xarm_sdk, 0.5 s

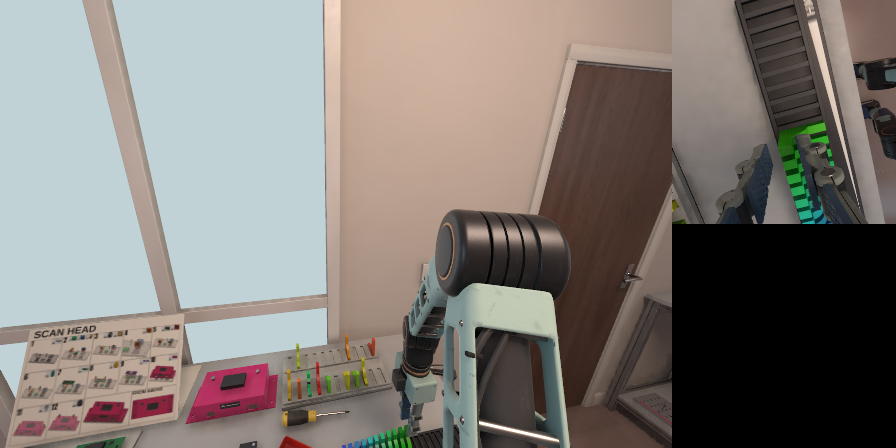R 391 -151 100, 0 0 -100, -100 2 0, 27. Base. Camera 12 117 757, 94 -18 -28, -19 -98 0
arm.set_servo_cartesian([391.2, -150.9, 100.0, -179.8, -0.1, -91.1])
arm.set_gripper_position(168)
base.move(0.0, 0.0, 0.0)

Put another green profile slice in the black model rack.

arm.set_servo_cartesian([452.0, -86.9, 123.4, -179.8, -0.1, -90.6])
